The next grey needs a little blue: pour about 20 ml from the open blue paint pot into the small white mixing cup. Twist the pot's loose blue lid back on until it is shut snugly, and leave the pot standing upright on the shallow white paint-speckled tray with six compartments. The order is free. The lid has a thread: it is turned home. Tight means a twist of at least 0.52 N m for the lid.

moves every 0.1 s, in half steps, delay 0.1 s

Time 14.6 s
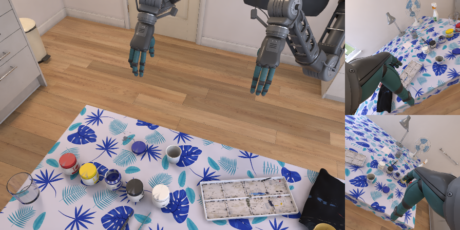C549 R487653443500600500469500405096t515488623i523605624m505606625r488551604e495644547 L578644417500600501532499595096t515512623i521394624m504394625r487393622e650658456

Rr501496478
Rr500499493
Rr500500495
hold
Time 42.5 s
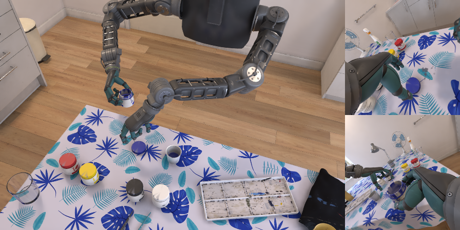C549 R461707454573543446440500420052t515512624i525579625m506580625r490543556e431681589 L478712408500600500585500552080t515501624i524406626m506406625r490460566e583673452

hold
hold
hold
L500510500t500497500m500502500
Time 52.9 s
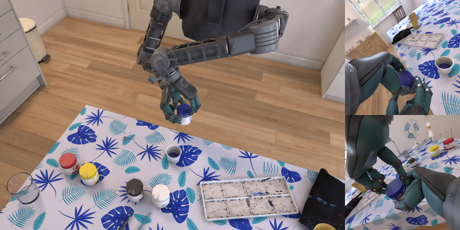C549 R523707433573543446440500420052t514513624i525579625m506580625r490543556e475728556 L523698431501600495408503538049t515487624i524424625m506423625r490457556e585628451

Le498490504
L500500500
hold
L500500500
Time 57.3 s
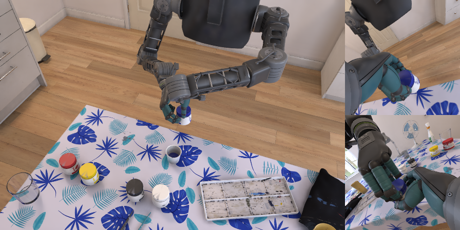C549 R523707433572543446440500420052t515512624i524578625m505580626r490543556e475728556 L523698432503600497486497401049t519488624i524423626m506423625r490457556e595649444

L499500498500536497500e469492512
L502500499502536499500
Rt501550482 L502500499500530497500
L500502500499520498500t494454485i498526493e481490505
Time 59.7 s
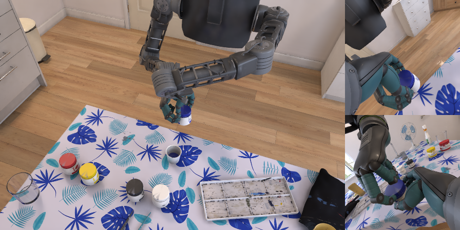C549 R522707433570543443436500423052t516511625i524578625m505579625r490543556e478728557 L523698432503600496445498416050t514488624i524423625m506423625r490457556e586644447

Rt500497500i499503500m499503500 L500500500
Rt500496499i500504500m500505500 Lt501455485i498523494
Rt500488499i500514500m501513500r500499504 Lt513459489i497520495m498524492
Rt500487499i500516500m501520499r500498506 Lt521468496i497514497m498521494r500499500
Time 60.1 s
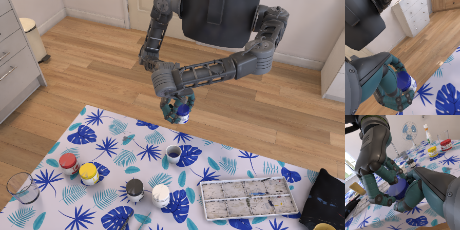C549 R523707433571543444438500422060t515507624i524581626m505583625r490543556e477728557 L523699432503600496444499417044t492484620i526428625m509421625r490457556e586644447

Rt500492500i500511500m501514500r500497507 Lt523471496i496512497m497519494
Rt500498500i500503500m501502500r500499505 Lt522469496
Rt500502500r500500504 Lt516467494m498518495
Lt510464492i497518496m499518495
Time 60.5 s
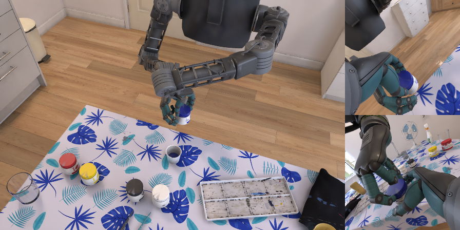C549 R523707433571543444438500421083t515498624i524594626m506596625r490540564e476728557 L523699432503600496443498418050t511489624i524424626m507423625r490456556e586644447

R494498505m500498500 Lt506459489i497521495m499519494
R484498513 Lt506455486i497523494m499521493
R466494528 L502500499500498500500t506453485i497525493m499522492
R449492541 L502500496500496500500
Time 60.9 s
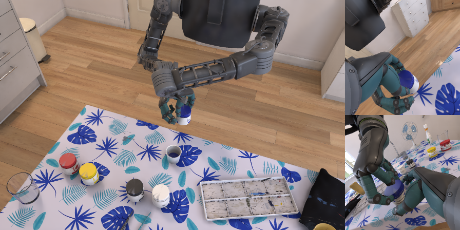C549 R521707435571543444438500421081t515499624i524594626m506595625r490541565e475728558 L523698432503600496443498418050t513489624i524424626m507423625r490456556e586644447

R433488551 L510500484500484500500t507453485
R427486556 L522500470501468502500
R429482555e430456569 L534500452500452503500
R435480553 L542498443500442503500
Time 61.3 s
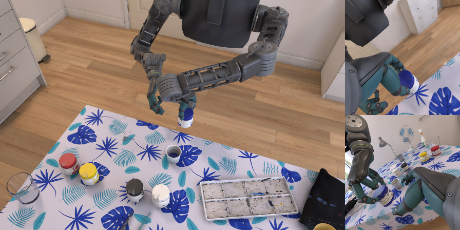C549 R506704446571543444438500421081t515499624i524594626m506594625r490541566e465723570 L526699427503600497457498410050t513489624i525424626m507423624r490456556e589645446

R446482541 L545498438501436502500
R463486530 L545500438503434503500
R481492515 L545500438501436504500e563504486
L547500437500436503500e562500488
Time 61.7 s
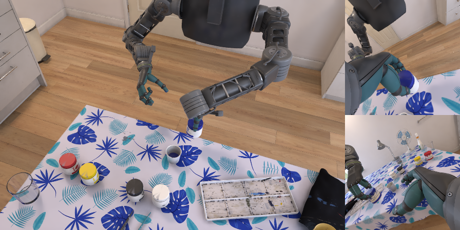C549 R496701454571543444438500421081t515499624i524594626m506594625r490541565e454714581 L535699415502600499502499400050t514489624i525424626m507424624r490456556e600647442

L547500437500436503500e561500490
L545500438500436503500e565502494
L544498439500436503500t507453485m499522493e564502497
L544500439500436503500e560500498
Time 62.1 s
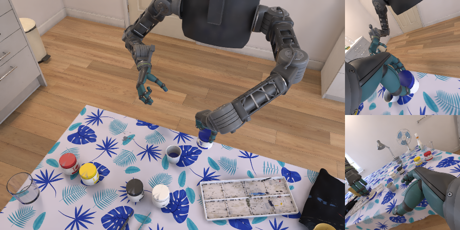C549 R496701454571543444438500421081t515499624i524594626m506594625r490541566e453713582 L546698400500600500552500415050t514489624i525424626m507424624r490456556e617648440

L545500438498436501500
L545500438500436500500
L544498437500436500500
L544500437498436501500
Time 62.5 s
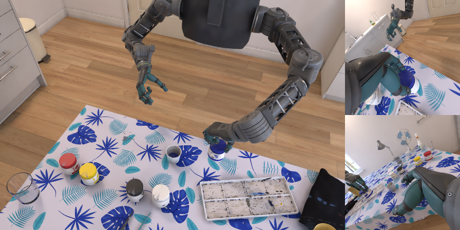C549 R496701454571543444438500421081t515499624i524594626m506594625r490541566e453714582 L555699387500600501585500448050t516489624i525424626m507424625r490456556e628648441

L545500438498436501500e553494509
Re500494503 L545500438500434500500e546488509
L544500439499436498500e539486510
Re497506497 L542504441497440500500e536494510
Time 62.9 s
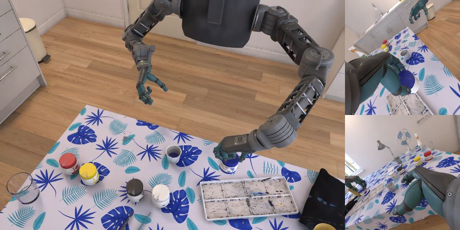C549 R496701454571543444438500421081t515499624i524594626m506594625r490541566e453713582 L565699374500600501600500492050t516489624i525424626m507424625r490456556e637646442

L534512452498450501500
L525528464498464501500
L513546482500482500500
L502550493
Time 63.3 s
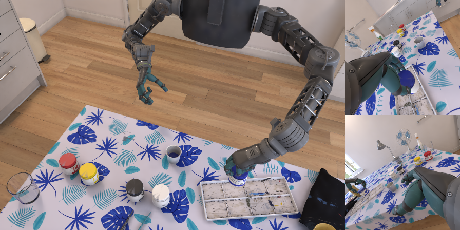C549 R496701454571543444438500421081t515499624i524594626m506594625r490541566e453713582 L571704366500600500598500519050t516489624i525424626m507424625r490456556e641648443

L497546500
L498530501497500500500
L500516500
hold
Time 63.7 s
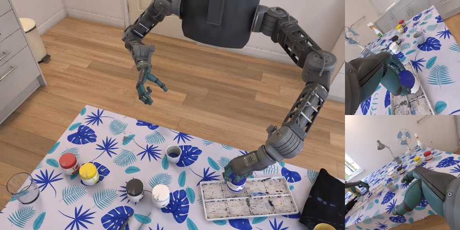C549 R496701454571543444438500421081t515499624i524594626m506594625r490541566e453713582 L570711366500600500598500520050t516489624i525424626m507424625r490456556e641651443

hold
L500498500
hold
L500502497
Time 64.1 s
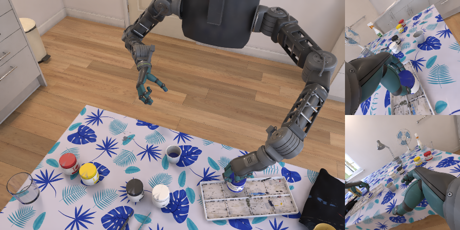C549 R496701454571543444438500421081t515499624i524594626m506594625r490541566e453713582 L570711366500600499598500520050t516489624i525424626m507424625r490456556e641651443

L499504493
L500506490
L500504490
L501504492
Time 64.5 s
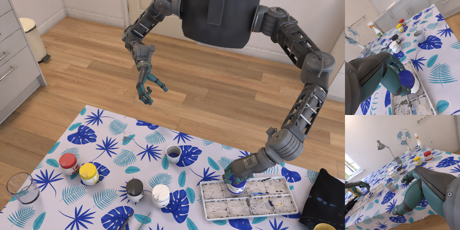C549 R496701454571543444438500421081t515499624i524594626m506594625r490541566e453713582 L570712364500600499598500520050t516489624i525424626m507424625r490456556e639652442

L499506493
L501508494
L500508497
L500510500
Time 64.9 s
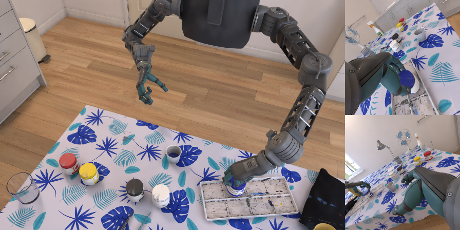C549 R496701454571543444438500421081t515499624i524594626m506594625r490541566e453713582 L570714363500600499598500520050t516489624i525424626m507424625r490456556e637653442

L500512500
L500512500
L500510500
L500510500e495496497
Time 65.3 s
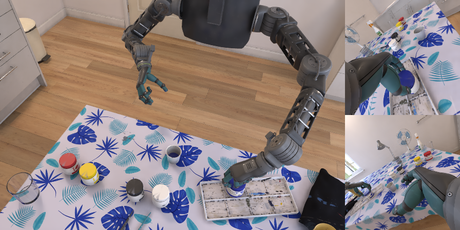C549 R496701454571543444438500421081t515499624i524594626m506594625r490541566e453713582 L570716363500600499598500520050t516489624i524424626m507424625r490456556e637654442

L500500500e501502502
Re499502498 Le500504500
hold
hold
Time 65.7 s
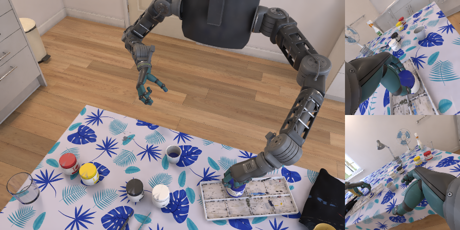C549 R496701454571543444438500421081t515499624i524594626m506594625r490541565e453713582 L570716363500600499598500520050t516489624i524424626m507424625r490456556e637654442

hold
Lm499520493
Lt504458489i497521495m499517495
Lt501482498i499509499m500507499
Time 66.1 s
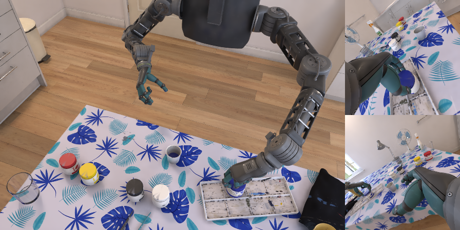C549 R496701454571543444438500421081t515499624i524594626m506594625r490541566e453713582 L570716363500600499598500520050t516489624i524424626m507424625r490456556e637655442

Lt500501500i500499500m500499500
Lt500503500i500497500m500498500
Lt500504500i500496500m500496500
Lt500510499i500487499m500486500r500502504
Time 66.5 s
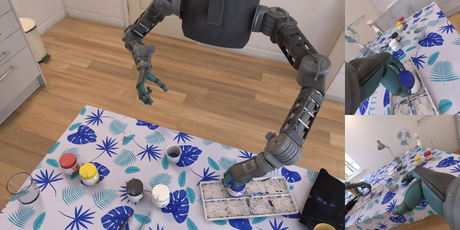C549 R496701454571543444438500421081t515499624i524594626m506594625r490541566e453713582 L570716363500600499598500520056t516492624i524421626m507421625r490456556e637655442

Lt500510499i500486499m500484500r500501505
Lt499505500i499490500m500490500r500501505
Lt499499500i499497500m500498500r500501505
Lr500501504
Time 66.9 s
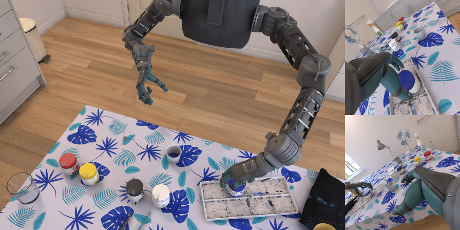C549 R496701454571543444438500421081t515499624i524594626m506594625r490541566e453713582 L570716363500600499598500520077t515500624i524408625m507408625r490458561e637655442

L500498500t500498500r500502504
L500486500
L500468500r500501502
L501446502
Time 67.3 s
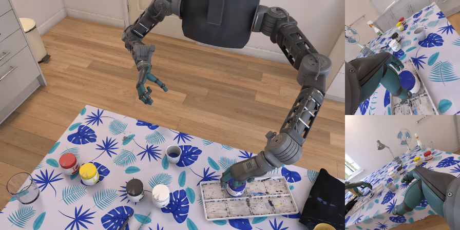C549 R496701454571543444438500421081t515499624i524594626m506594625r490541566e453713582 L570713363500600499598500520075t515498624i524409625m507409625r490460565e637653442

L501430504
L501418517
L501414533e534450511
L501424540e541456516
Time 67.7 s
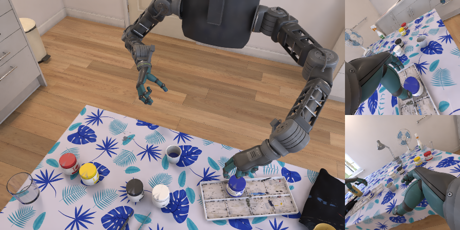C549 R496701454571543444438500421081t515499624i524594626m506594625r490541566e453713582 L570699365500600499598500520075t515498624i524409625m507409625r490460566e640649443

L502440537e534470514
L500466523e520486509
hold
L498498501
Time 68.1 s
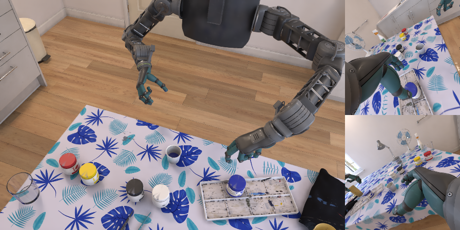C549 R496701454571543444438500421081t515499624i524594626m506594625r490541566e453713582 L570688372500600499598500520075t515498624i524409625m507409625r490460566e647641446

hold
hold
hold
hold
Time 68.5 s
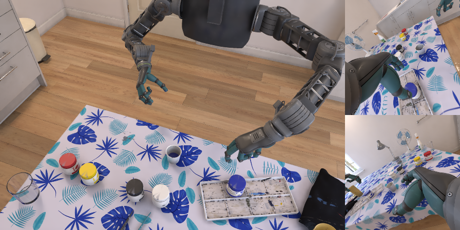C549 R496701454571543444438500421081t515499624i524594626m506594625r490541566e453713582 L570688372500600500598500520075t515498624i524409625m507409625r490460566e647641446

hold
hold
hold
hold
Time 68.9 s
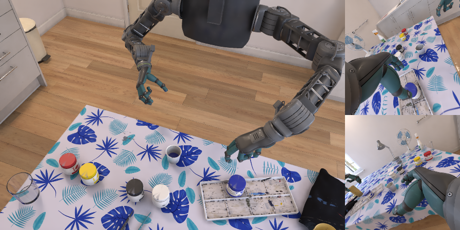C549 R496701454571543444438500421081t515499624i524594626m506594625r490541566e453713582 L570688372500600500598500519075t515498624i524409625m507409625r490460566e647641446

hold
hold
hold
hold
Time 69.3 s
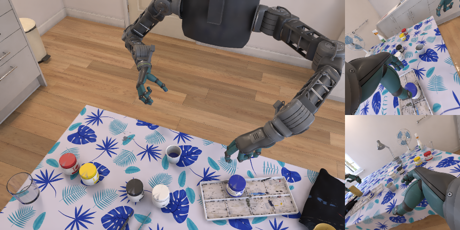C549 R496701454571543444438500421081t515499624i524594626m506594625r490541566e453713582 L570688372500600500598500519075t515498624i524409625m507409625r490460566e647641446

hold
hold
hold
hold
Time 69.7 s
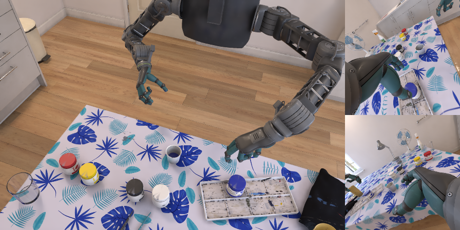C549 R496701454571543444438500421081t515499624i524594626m506594625r490541566e453713582 L570688372500600500598500519075t515498624i524409625m507409625r490460566e647641446

done
